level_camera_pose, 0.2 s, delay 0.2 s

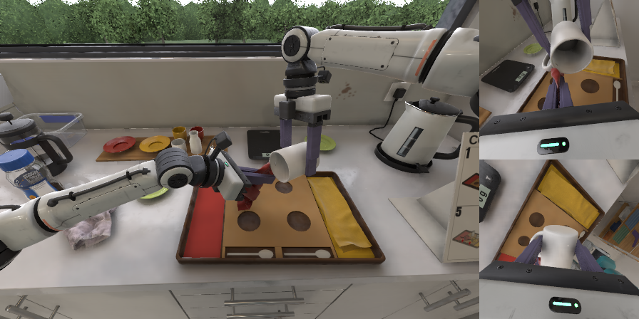R 147 307 363, 10 96 -25, 44 -27 -86, 76. L 78 360 366, 78 49 40, 46 0 -89, 4. Base. Head -3 39. Camera 466, 0 63 78, 100 0 0
R537577341510596475544473414076 L520590342578549540546500411004 B500500500 E500500

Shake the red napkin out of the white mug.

R537570341510596475544473414037 L523584343585530544546500411002
